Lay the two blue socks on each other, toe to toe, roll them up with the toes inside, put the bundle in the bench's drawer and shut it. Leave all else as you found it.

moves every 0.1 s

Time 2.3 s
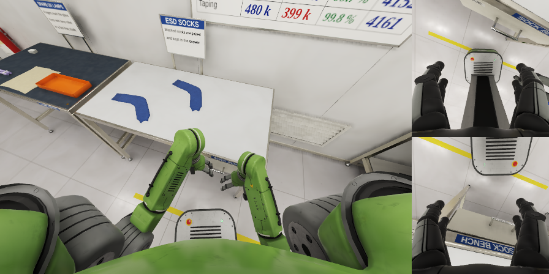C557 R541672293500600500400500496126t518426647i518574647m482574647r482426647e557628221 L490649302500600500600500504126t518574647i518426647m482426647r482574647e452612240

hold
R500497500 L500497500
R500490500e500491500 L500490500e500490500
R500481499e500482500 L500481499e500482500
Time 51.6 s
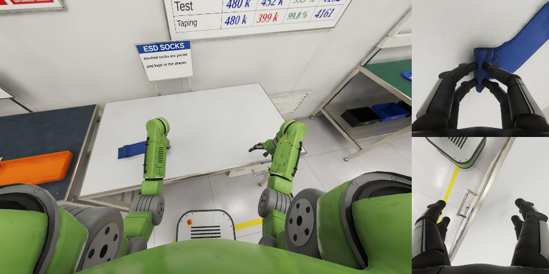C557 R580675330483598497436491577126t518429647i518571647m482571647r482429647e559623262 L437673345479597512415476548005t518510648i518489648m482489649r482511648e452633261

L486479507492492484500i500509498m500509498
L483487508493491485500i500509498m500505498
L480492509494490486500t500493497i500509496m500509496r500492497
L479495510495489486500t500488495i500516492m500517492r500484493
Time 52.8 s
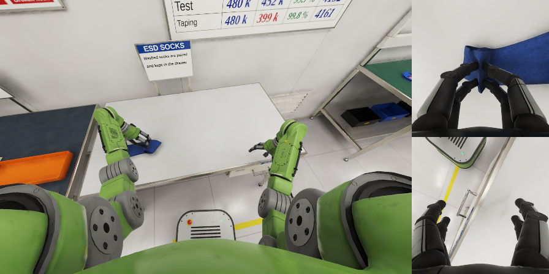C557 R580675330483598497436491577126t518429647i518571647m482571647r482429647e559623262 L412676353542591498410543504002t518509647i518491648m482491648r482510647e426620287

L486511498500493492500
hold
hold
L502499498500500500500
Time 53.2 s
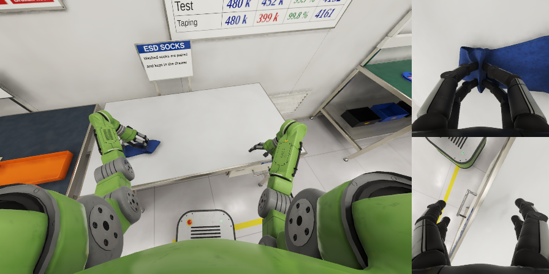C557 R580675330483598497436491577126t518429647i518571647m482571647r482429647e560623262 L410678353547588500412547501002t517509647i518491648m482491648r482510647e423619288

L501500499
hold
Le501492500
hold
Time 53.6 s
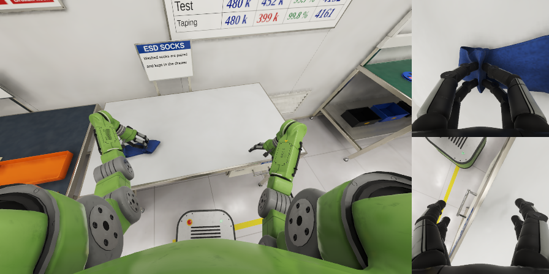C557 R580675330483598497436492577126t518429647i518571647m482571647r482429647e560623262 L410678353547588500412547501002t517509647i518491648m482491648r482510647e422619288

hold
hold
hold
L499498499r500478490
L497497499t501493496i500514492m500514492r500487494
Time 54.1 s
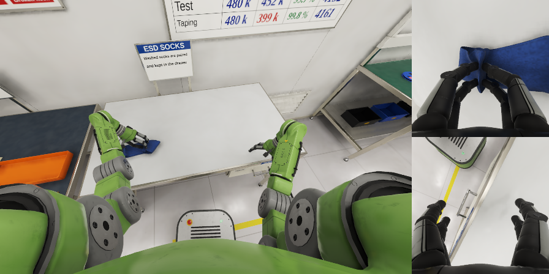C557 R580675330483598497436491577126t518429647i518571647m482571647r482429647e559623262 L410678353547588500412547501002t518509647i518491648m482491648r482510647e422618288

L496496499t501508499i500496497m500496497r500504498
L497496499t501518500i500483499m500483499r500516500
L497496499t500519500i500480499m500481499r500519500
L498494499500500502500t500513500m500483500r500516501
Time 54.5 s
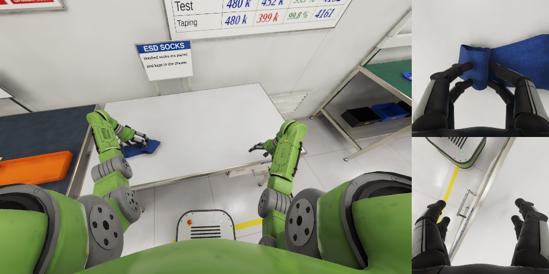C557 R580675330483598497436491577126t518429647i518571647m482571647r482429647e560623262 L408677353547588500412547501029t518524647i518479647m482479647r482522646e421617288

L502486499500502508500t500504500i500493500m500493500r500507500
L507479499501504514500
L513479499501505517500r500499500
L517484499501505518500
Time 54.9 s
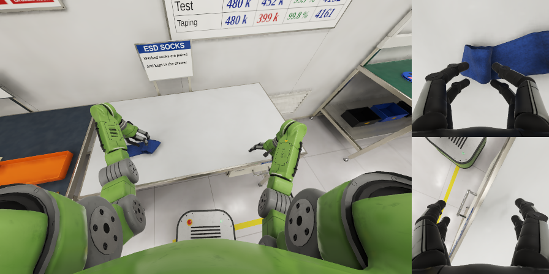C557 R580675330483599497436492577126t518429647i518571647m482571647r482429647e560623262 L410670353531595499405531505041t518528647i518472647m482471647r482529646e428618286

L519491499502505518500
L519495499502506518500
L520497498502506518500
L520497498502506518500
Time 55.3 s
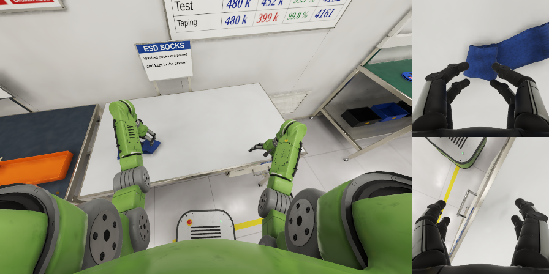C557 R580675330483598497436492577126t518429647i518571647m482571647r482429647e559623262 L418668352502600501401502515040t518528647i518472647m482471647r482528646e439622281

L519499498502506517500
Re500501501 L516501498502506517500e520504487
L514504498503505517500
L512507497504505518500
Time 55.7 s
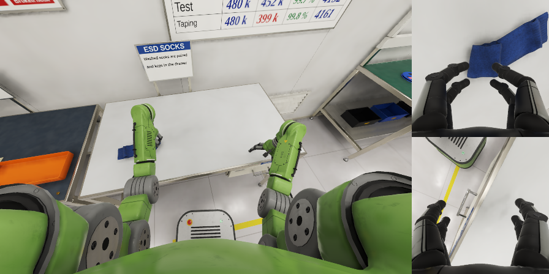C557 R580675330483598497436492577126t518429647i518571647m482571647r482429647e559624262 L424669352477597506405476522040t518528647i518472647m482471647r482528646e447625275

L510510497505505518500
L508509497504504516500
L505506498503503510500
hold
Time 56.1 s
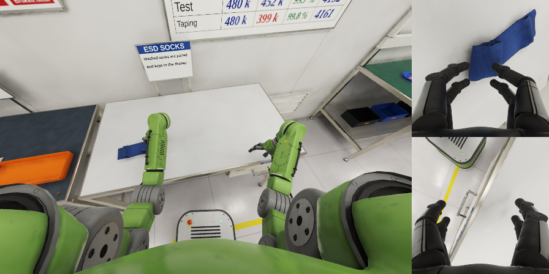C557 R580675330483598497436491577126t518429647i518571647m482571647r482429647e559624262 L426672352460591512413458525040t518528647i518472647m482471647r482528646e452630269

hold
hold
L498507499500505500500t500497500i500503500m500503500r500498500
L498516498500509500500t500495500i500505500m500505500r500495500
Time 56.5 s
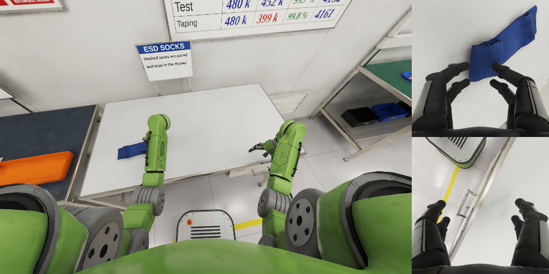C557 R580675330483598497436491577126t518429647i518571647m482571647r482429647e559624262 L426674352460590514414457529038t518527647i518473647m482473647r482527646e452631268

L498521497500511500500t500495500i500505500m500505500
L498518498500511500500t500495500i500505500m500505500r500495500
L499511498500507500500t500495500i500505500m500505500r500495500
L500505499t500495500i500505500m500505500r500495500
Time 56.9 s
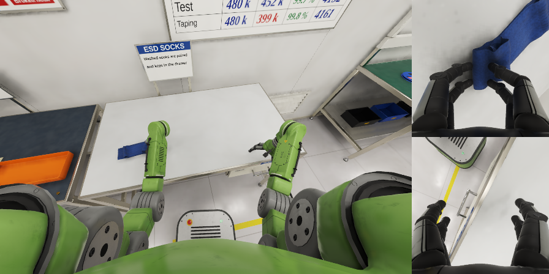C557 R580675330483598497436491577126t518429647i518571647m482571647r482429647e559624262 L426681352462591518418458539025t518520647i518479647m482479647r482521646e452634264

L500502499t500495500i500505500m500505500r500495500
L500501499t500495500i500505500m500505500r500495500
Lt500495500i500505500m500505500r500495500
L500501498t500495500i500505500m500505500r500495500
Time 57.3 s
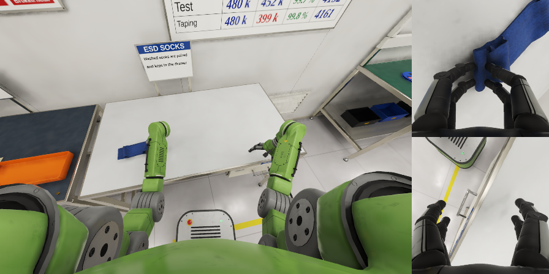C557 R580675330483598497436491577126t518429647i518571647m482571647r482429647e559624262 L426681352462591518419458539014t518514647i518484647m482484647r482515647e452634263

Lt500494500i500505500m500505500r500495500
L500501499t500494500i500505500m500505500r500495500
L500501499t500494500i500506500m500505500r500495500
L501501499t500493499i500506499m500505500r500495500
